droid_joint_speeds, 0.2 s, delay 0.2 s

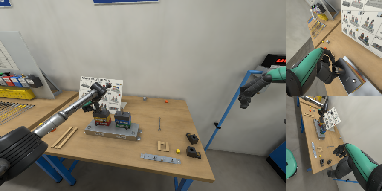R joints 96 113 -50 132 122 -84 -2, 269 -332 444, -1 0 -100, 87 50 -1, 62, tips 15 8 124, 21 85 125, 4 85 125, -13 85 122, -28 88 109. L joints 70 19 -59 54 22 -94 88, 657 248 163, 0 0 -100, -45 -89 0, 0, tips 17 -36 105, 21 -57 107, 6 -43 72, -10 -40 63, -21 -39 57. Torso joints 322. Base. Camera 115 -12 602, 85 -10 -52, -11 -99 1

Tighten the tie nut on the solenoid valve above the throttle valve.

[-0.01, -0.02, 0.01, 0.00, -0.01, 0.00, 0.01, 0.35, 0.000, 0.000, 0.000, 0.000, 0.000, 0.000, 0.000, 0.000, 0.000, 0.000, 0.000, 0.000, 0.000, 0.000, 0.000, -0.21, 0.53, 0.15, 0.46, 0.60, 0.94, -1.52, 1.00, -0.001, 0.005, 0.008, -0.006, -0.007, 0.003, 0.000, 0.000, -0.009, 0.000, 0.000, -0.008, -0.003, 0.004, -0.007, 0.000, 0.000, 0.000, 0.00]
